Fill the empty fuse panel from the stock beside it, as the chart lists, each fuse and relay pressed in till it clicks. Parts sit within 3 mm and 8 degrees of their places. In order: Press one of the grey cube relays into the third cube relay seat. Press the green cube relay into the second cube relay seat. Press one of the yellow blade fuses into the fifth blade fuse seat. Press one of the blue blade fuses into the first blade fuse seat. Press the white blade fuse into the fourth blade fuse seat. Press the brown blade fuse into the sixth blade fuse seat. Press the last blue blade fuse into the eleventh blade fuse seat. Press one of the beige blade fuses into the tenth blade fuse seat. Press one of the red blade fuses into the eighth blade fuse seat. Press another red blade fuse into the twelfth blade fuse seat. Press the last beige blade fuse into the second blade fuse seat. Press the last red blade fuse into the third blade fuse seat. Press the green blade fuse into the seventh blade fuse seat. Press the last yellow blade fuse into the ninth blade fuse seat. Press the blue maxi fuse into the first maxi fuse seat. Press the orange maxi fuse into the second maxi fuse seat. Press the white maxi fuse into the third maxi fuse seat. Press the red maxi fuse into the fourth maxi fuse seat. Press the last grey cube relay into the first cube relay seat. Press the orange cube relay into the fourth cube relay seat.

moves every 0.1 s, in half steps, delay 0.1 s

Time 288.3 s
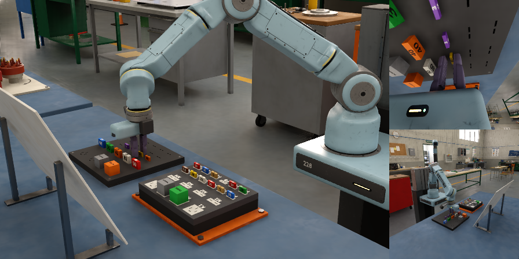C520 R461626553500600499579500561014e525532578

hold
hold
hold
hold
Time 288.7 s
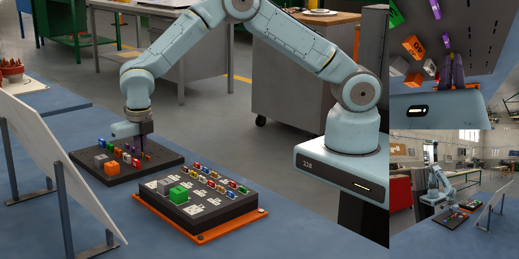C520 R461626553500600499579500561004e525532578

hold
R500496500
R500486500
R506472494
R516458482
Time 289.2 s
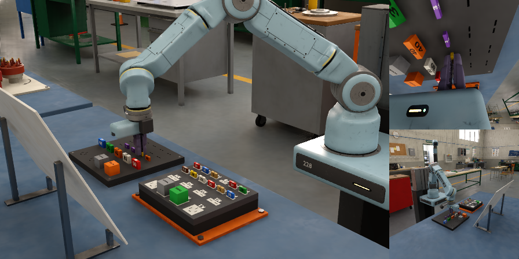C520 R461624553500600499579500561004e526530578

R535450460
R557450437
R574456421
R578464415
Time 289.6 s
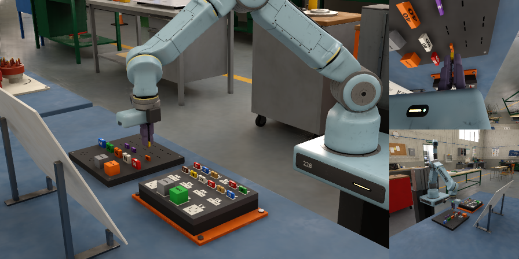C520 R470613542500600500579500561004e535520573

R582474412
R583482411
R584488409
R581494410
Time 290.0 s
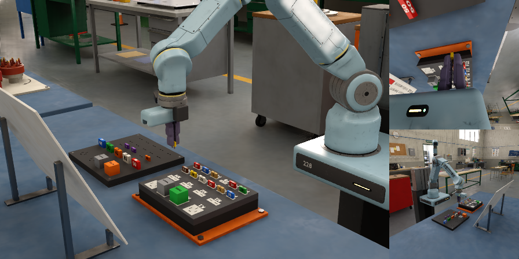C520 R491608521500600500579500561004e545513564

R580500411
R577508416
R568518427
R552526445
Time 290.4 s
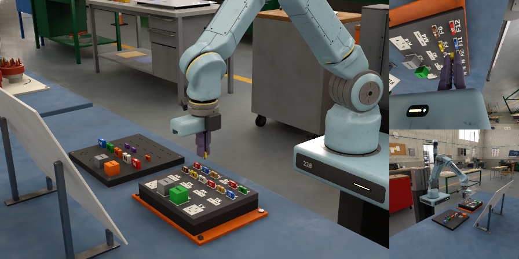C520 R506609505500600500579500561004e551512554

R535530463
R518526479
R505518492
R501510498
